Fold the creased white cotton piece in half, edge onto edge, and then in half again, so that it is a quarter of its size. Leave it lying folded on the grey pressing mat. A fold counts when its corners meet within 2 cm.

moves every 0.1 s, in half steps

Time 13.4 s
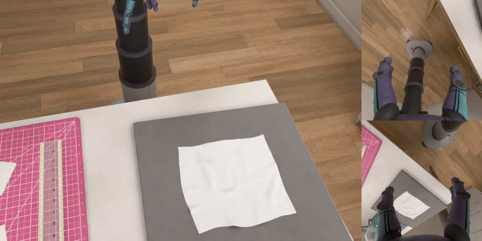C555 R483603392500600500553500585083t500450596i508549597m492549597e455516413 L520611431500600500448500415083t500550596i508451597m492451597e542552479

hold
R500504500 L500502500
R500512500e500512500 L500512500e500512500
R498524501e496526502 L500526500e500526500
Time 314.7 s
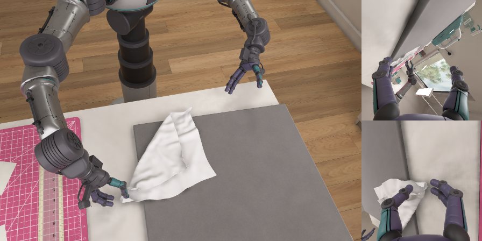C555 R473655311550585483414549489026t500481597i508518597m492518597e433615371 L547646383471529409561433459083t500550595i508451596m492451596e540629474

R497510499506510480500
R498510501505510482500
R499508503504508485500
R499506503503506488500
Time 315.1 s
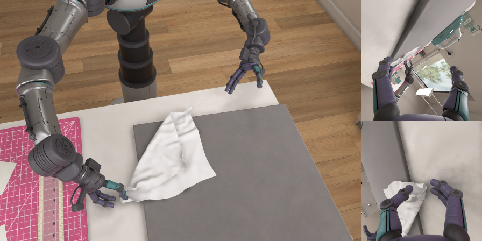C555 R472657311561578482421561498026t500481596i508518597m492518597e430617372 L547646383471529409561433459083t500550595i508451596m492451596e540629474

R500504500501504493500
R500500500
hold
hold
R506502499
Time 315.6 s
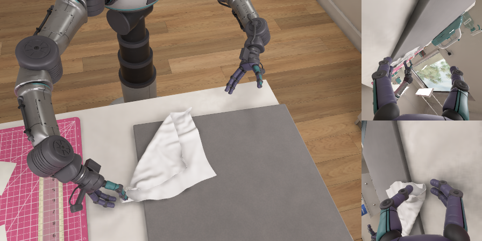C555 R472658311563576482423564499026t500481596i508518597m492518597e430617372 L547646383471529409561433459083t500550595i508451596m492451596e540629474

R512504497
R510504498
R509502500
R509500500
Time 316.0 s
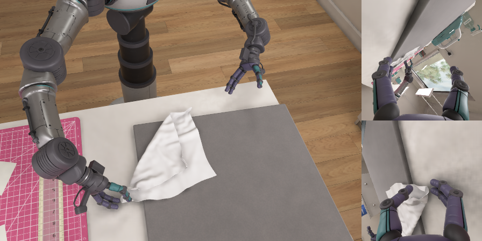C555 R475659311563576482423564499026t500481596i508518597m492518597e432617371 L547646383471529409561433459083t500550595i508451596m492451596e540629474

R510498502
R510498502
R509500500
R509500500
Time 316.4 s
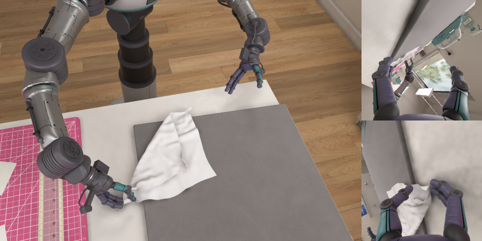C555 R477659311563576482423564499026t500481596i508518597m492518597e433617371 L547646383471529409561433459083t500550595i508451596m492451596e540629474

R509500500
hold
hold
hold
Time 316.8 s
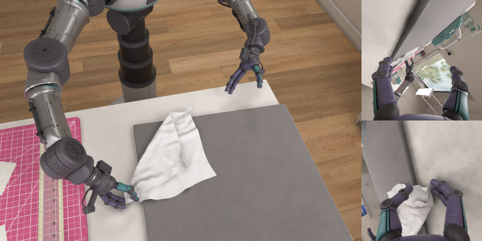C555 R478659311563576482423564499026t500481596i508518597m492518597e434617371 L547646383471529409561433459083t500550595i508451596m492451596e540629474

hold
R494502501t500503500i500497500m500497500
R489506501t500504500i500495500m500495500
R491508500i500495500m500495500
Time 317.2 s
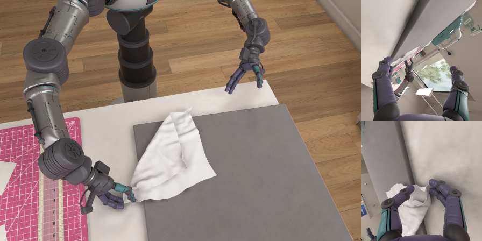C555 R477660311563576482423564499020t500484596i508515597m492515597e433618371 L547646383471529409561433459083t500550595i508451596m492451596e540629474

R494506501t500504500i500495500m500495500
R496502502t500504500i500495500m500496500
Rt500504500i500495500m500496500
Rt500504500i500495500m500496500
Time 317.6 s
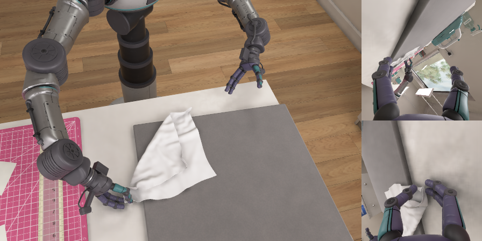C555 R476660311563576482423564499010t500488596i508510597m492509596e433618371 L547646383471529409561433459083t500550595i508451596m492451596e540629474

R500500500t500504500i500495500m500496500
Rt500504500i500495500m500496500
Rt500504500i500495500m500496500
Rt500504500i500495500m500496500
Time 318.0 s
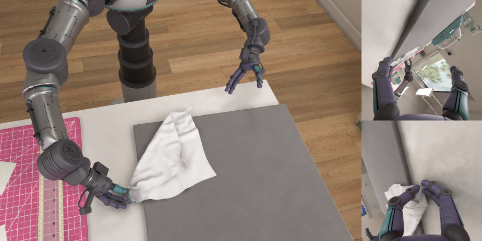C555 R476660311563576482423564499001t500493596i508504597m492505597e433618371 L547646383471529409561433459083t500550595i508451596m492451596e540629474

Rt500504500i500495500m500496500
Rt500504500i500494499m500495500
Rt500504500m500495500
Rt500505500i500496500m500494500
Rt500506499
Rt500507499
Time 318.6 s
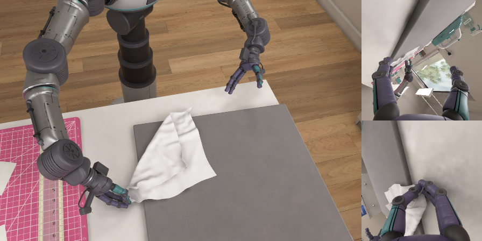C555 R476660311563576482423564499000t500496598i508500598m492502599e433618371 L547646383471529409561433459083t500550595i508451596m492451596e540629474

Rt500507497i500494497m500492497
Rt500511494i500491495m500489494
Rt500514491i500488493m500486492
Rt500514492
hold
Ri500491495
R500498500
R500494500499500503500
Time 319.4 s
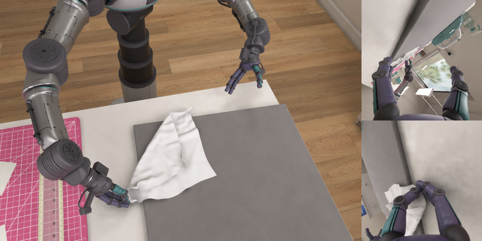C555 R476660311563576482423564499000t500498596i508497596m492501598e433618371 L547646383471529409561433459083t500550595i508451596m492451596e540629474

R501490502496500506500
R502488504495500509500
R504488505496500511500
R509488505497500512500
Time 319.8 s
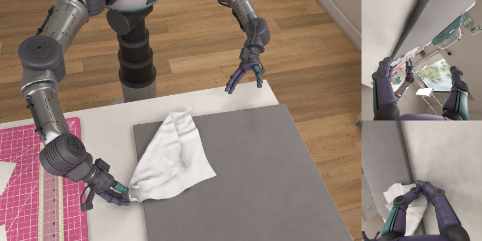C555 R477658311558579480419559498000t500498596i508497596m492501598e431616371 L547646383471529409561433459083t500550595i508451596m492451596e540629474

R509486505495500513500
R511486506495500513500
R513488505496500515500
R516488506494500516500
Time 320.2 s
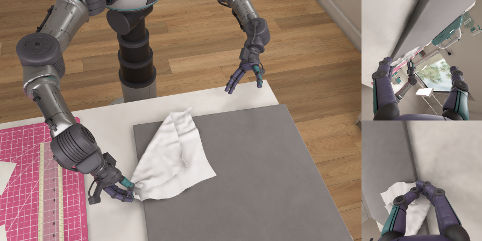C555 R479656312549584477413549496000t500498596i508497596m492501598e432614371 L547646383471529409561433459083t500550595i508451596m492451596e540629474

R519486507494500516500
R519488509494500516500e510500498 Le500500500
R521492508494500516500
R523494507494500516500
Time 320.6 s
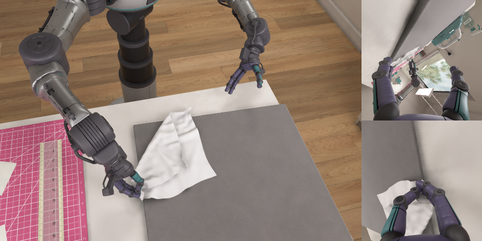C555 R483653314538588473408538494000t500498596i508497596m492501598e434614371 L547646383471529409561433459083t500550595i508451596m492451596e540629474

R526494508493498514500
R526494508493498514500
R526494508494500516500
R526496508493500514500
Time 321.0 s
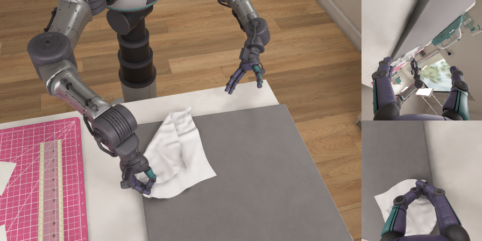C555 R489652315528591469404526492000t500498596i508497596m492501598e439612370 L547646383471529409561433459083t500550595i508451596m492451596e540629474

R523498507495500513500
R521498508497500512500
R521498508496500511500
R519500507495500509500
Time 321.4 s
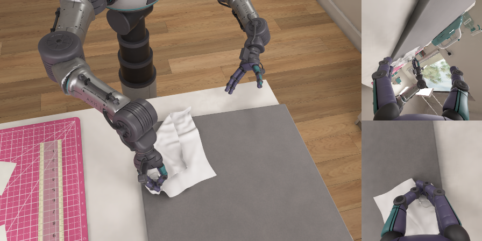C555 R494652317519592465402517491000t500498596i508497596m492501598e444612370 L547646383471529409561433459083t500550595i508451596m492451596e540629474

R514500507497500508500
hold
hold
hold
hold
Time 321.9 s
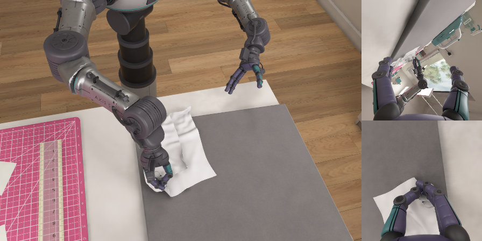C555 R495652318516592464401513491000t500498596i508497596m492501598e446611370 L547646383471529409561433459083t500550595i508451596m492451596e540629474

hold
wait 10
R506502499502500495500
R513504499506500489500
R517504499507498486500
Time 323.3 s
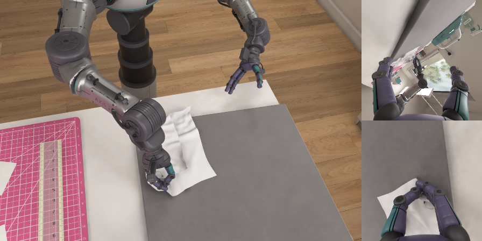C555 R497653317521592467402519491000t500498596i508496596m492501598e447612370 L547646383471529409561433459083t500550595i508451596m492451596e540629474

R517504499508498483500
R515506500508498483500
R513506500505500487500
R507502501504500494500
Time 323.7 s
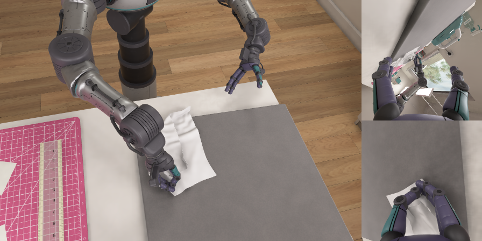C555 R501654317531591471405530491000t500499596i508496596m492501598e448613370 L547646383471529409561433459083t500550595i508451596m492451596e540629474

hold
Rm500488494
hold
hold
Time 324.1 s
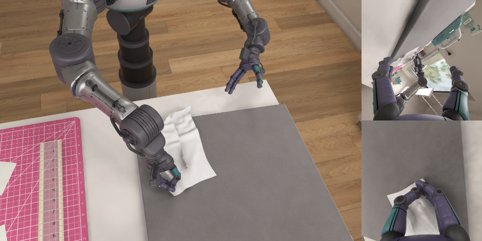C555 R501654317531591472405530491000t500499596i508496596m492500598e449613370 L547646383471529409561433459083t500550595i508451596m492451596e540629474

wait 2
Rt500507495i500496497m500492495
Rt500496499i500507500m500503498
Rt500484501i500519501m500515499
Rt500481501i500521501m500519499
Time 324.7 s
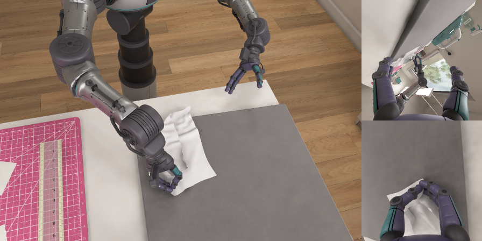C555 R501654317531591472405530491004t500492596i508506597m492508597e449613370 L547646383471529409561433459083t500550595i508451596m492451596e540629474

Rt500481501m500517499
Rt500491500m500509500
Rt500497500
hold
Rt500501500
hold
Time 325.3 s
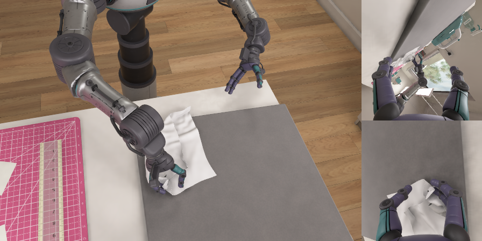C555 R501654317531591472405530491029t500479596i508519597m492520597e449613370 L547646383471529409561433459083t500550595i508451596m492451596e540629474

R501496502
R501490502501498502500
R501484502502496504500
R503482505503496505500
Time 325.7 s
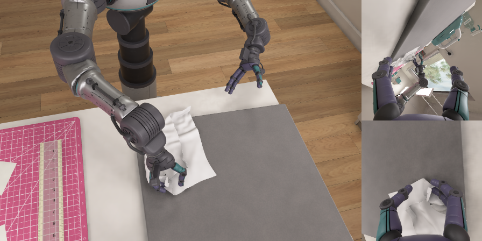C555 R501652318531591473405529490028t500480596i508519597m492520597e450612370 L547646383471529409561433459083t500550595i508451596m492451596e540629474

R503482507503498505500
R505482511503498505500
R507480515503496505500
R509482515503496505500
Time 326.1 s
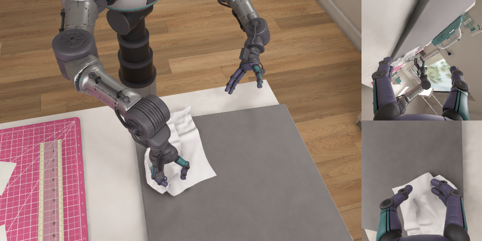C555 R502648320527593476404525488028t500480596i508519597m492520597e451610370 L547646383471529409561433459083t500550595i508451596m492451596e540629474

R511484519503496505500
R510486522503496505500
R510488522503498505500
R511490519502498504500
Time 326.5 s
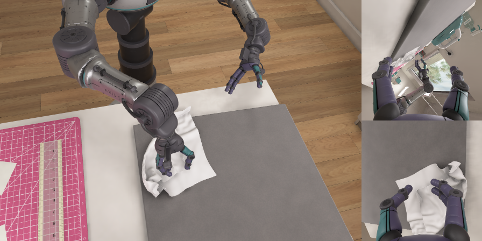C555 R504645325524595478403521486028t500480596i508519597m492520597e452608370 L547646383471529409561433459083t500550595i508451596m492451596e540629474

R508494512501498502500
R503498505
hold
hold
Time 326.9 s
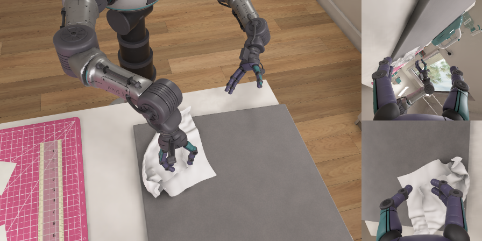C555 R506645326523595479403520486028t500480596i508519597m492520597e452608370 L547646383471529409561433459083t500550595i508451596m492451596e540629474

hold
hold
hold
R503504507501500502500i500499500m500499500
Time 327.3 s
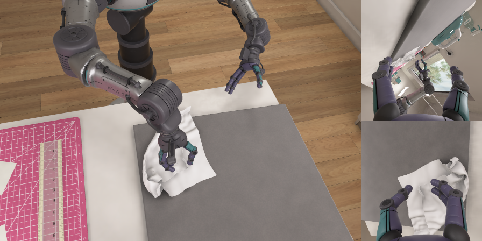C555 R506645326523595479403520486028t500480596i508519597m492520597e452608370 L547646383471529409561433459083t500550595i508451596m492451596e540629474

R509510514500498504500t500505499i500496499m500496499
R510512517499498507500t500502500i500499500m500498500e508512498
R511514519499498507500t500503499i500497499m500497499e508512498
R508518516499496507500t500499500i500501500m500500501e506506499
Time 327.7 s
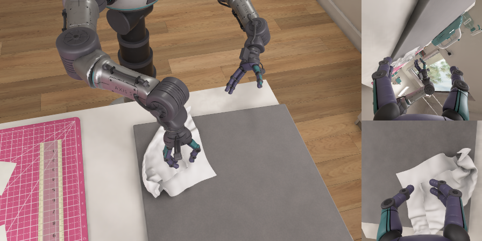C555 R508647330519596479403516484023t500483596i508517597m492517597e454609370 L547646383471529409561433459083t500550595i508451596m492451596e540629474

R507520515498496510500m500501500
R506520513498498510500m500501500
R505520511498498510500
R503520507498496510500
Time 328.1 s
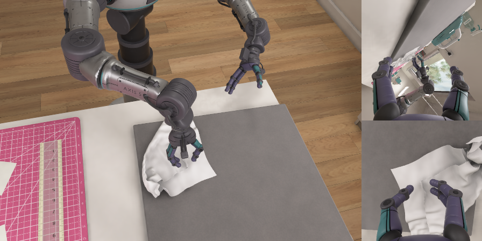C555 R509652332512597478402508482024t500482596i508517597m492518597e456610371 L547646383471529409561433459083t500550595i508451596m492451596e540629474

R503518505500496509500
R502514504499498507500
R501512502499498507500
R500512500499498507500
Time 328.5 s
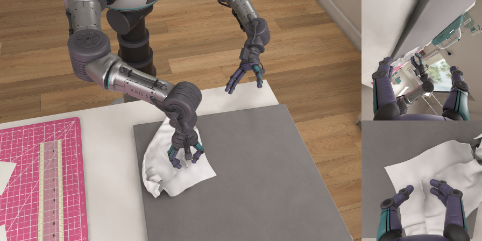C555 R509656333507597477402502480024t500482596i508517597m492518597e458611371 L547646383471529409561433459083t500550595i508451596m492451596e540629474

R500510500498498505500
hold
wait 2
Rt500503500i500497500m500497500
R501498502t500504500i500495500m500495500
